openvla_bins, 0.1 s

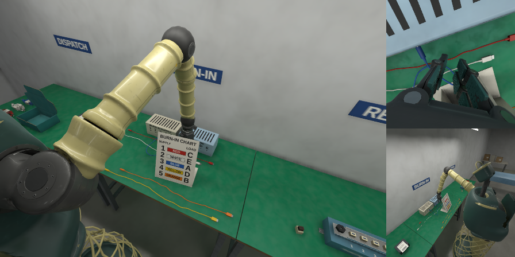R -42 121 1171, -5 75 66, 52 58 -63, 23. Base. Camera 945, 5 -76 -65

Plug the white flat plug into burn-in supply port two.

132 130 126 127 138 137 52 128 128 128
